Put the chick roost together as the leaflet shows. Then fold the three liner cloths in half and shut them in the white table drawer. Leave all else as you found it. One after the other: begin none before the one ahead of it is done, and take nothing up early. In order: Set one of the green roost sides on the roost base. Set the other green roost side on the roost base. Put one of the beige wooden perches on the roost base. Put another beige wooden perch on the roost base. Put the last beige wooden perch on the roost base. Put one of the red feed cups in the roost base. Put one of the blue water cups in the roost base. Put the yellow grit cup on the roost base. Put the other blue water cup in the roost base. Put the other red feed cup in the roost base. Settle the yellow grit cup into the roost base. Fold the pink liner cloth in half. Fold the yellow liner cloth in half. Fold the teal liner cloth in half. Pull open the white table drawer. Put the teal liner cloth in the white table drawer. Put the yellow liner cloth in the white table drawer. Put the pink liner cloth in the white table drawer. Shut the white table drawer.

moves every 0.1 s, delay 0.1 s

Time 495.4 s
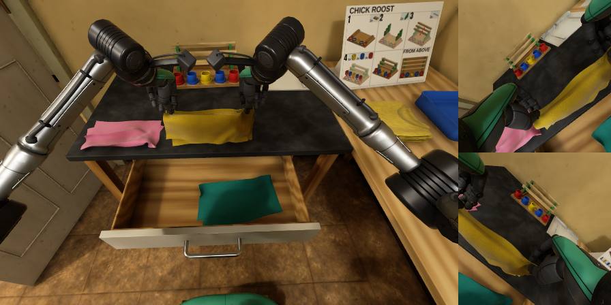C550 R515584354500600496483504599000t516541623i521556626m504556625r487550622l472551609e583569287 L465584351500600497493497400000t515455622i520443626m504446624r488450621l473449610e411572272 E497542

R502512452492500499500e513509487 L501512452492501500500
R501517452492499499500t502525488 L501518451491500500500
R502519453492499499500 L501519453492500500500
R502524458492500500500 L502523459493500500500
R502528465493500500500 L502527466493500500500e489507479
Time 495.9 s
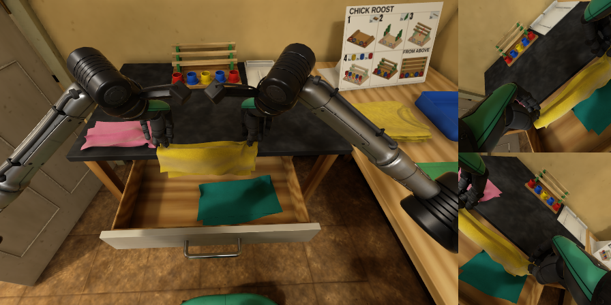C550 R516589329501599485483515597000t516541623i521556626m504556625r487550622l472551609e590575280 L466590327501599485493485401000t515455622i520443626m504446624r488450621l473449610e404577262 E497542

R501530470494500499500 L502529470494500500500e489506480
R501528472495500499500 L501528472495500499500
R500526478 L500527478496500500500
R500524485498500500500 L500523486498500500500
R501523490 L501522490
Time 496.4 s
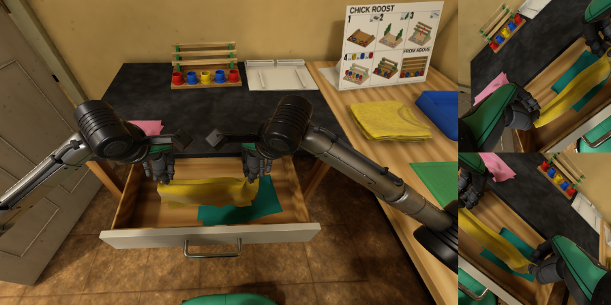C550 R516603313501597477483523596000t516541623i521556626m504556625r487550622l472551609e594581271 L466603311501597476493477403000t515455622i520443626m504446624r488450621l473449610e399580251 E497542

R502520492 L501521492
R501513495 L500514494
hold
L500500500
hold
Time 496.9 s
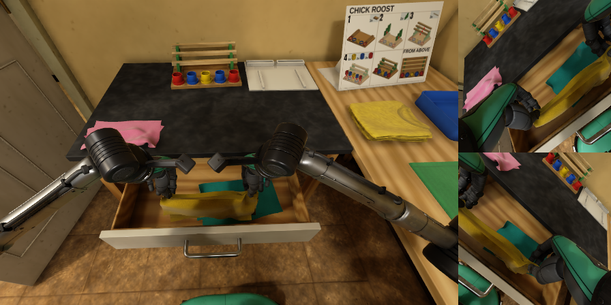C550 R517612310501597475483524595000t516541623i521556626m504556625r487550622l472551609e596583267 L466612308501597476493476403000t515455622i520443626m504446624r488450621l473449610e398582246 E497542

hold
hold
hold
hold
hold
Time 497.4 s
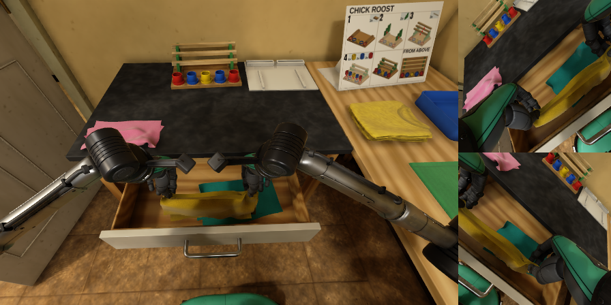C550 R517612310501597475483524595000t516541623i521556626m504556625r487550622l472551609e596583267 L467612308501597476493476403000t515455622i520443626m504446624r488450621l473449610e398582246 E497542

hold
hold
hold
hold
hold
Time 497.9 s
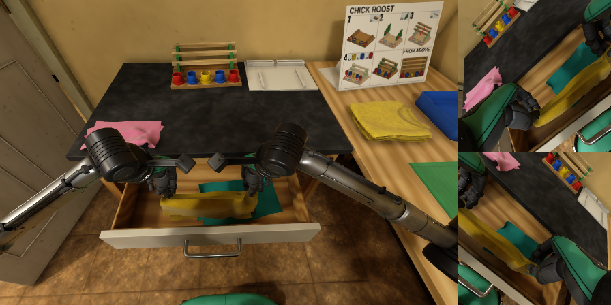C550 R517612310501597475483524595000t516541623i521556626m504556625r487550622l472551609e596583267 L467612308501597476493476403000t515455622i520443626m504446624r488450621l473449610e398582246 E497542

hold
hold
hold
hold
R499508502503500500500 L500508501502500500500
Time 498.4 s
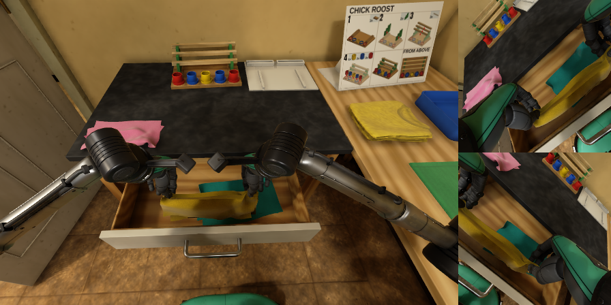C550 R517612310501597475483524595000t516541623i521556626m504556625r487550622l472551609e596583267 L467612308501597476493476403000t515455622i520443626m504446624r488450621l473449610e398582246 E497542

R499516504505500501500 L501516503504500500500
R499517508506500501500 L500518508506500501500
R500513513507500500500 L499513513507500501500
R500511516507500500500 L499511516507500500500
R500512516508500500500 L499512516508500500500
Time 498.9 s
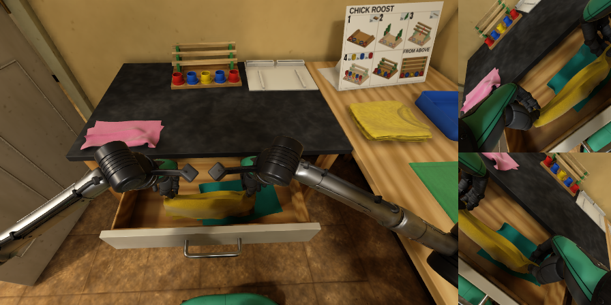C550 R516618314501599483483517597000t516541623i521556626m504556625r487550622l472551609e597584264 L467618311500599483493483402000t515455622i520443626m504446624r488450621l473449610e398583244 E497542

R499513516509500501500 L499513515509500500500
R499514515509500501500e503500496 L499514515510500501500
R500515514510500501500 L499515515510500501500
R500515514510500500500 L499516514510500500500
R499517513510500500500 L500516514510500500500
